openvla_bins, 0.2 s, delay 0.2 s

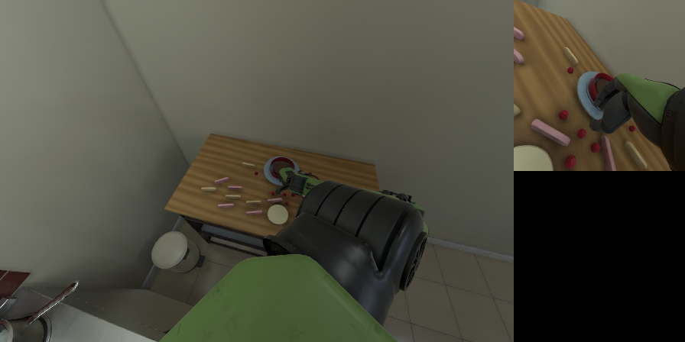R 132 61 852, 3 51 86, -18 -84 50, 28, tips 15 22 124, 23 66 125, 6 66 125, -10 40 66. Base. Camera 1689, 0 -58 -82

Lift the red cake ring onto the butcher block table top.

131 117 134 131 132 139 50 128 134 127 128 124 127 128 124 127 128 128 126 128 128 128
